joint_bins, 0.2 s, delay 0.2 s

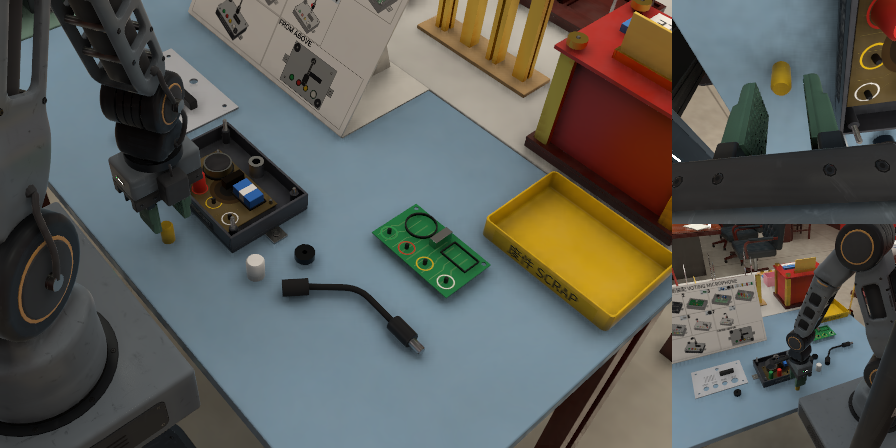R joints -32 19 144 0 17 -59, 290 143 54, 0 0 -100, 100 1 0, 32. Torso joints 505. Base. Camera 10 -482 787, 45 48 -75, 76 -65 4

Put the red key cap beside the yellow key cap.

129 138 104 128 142 127 87 128 128 128 128
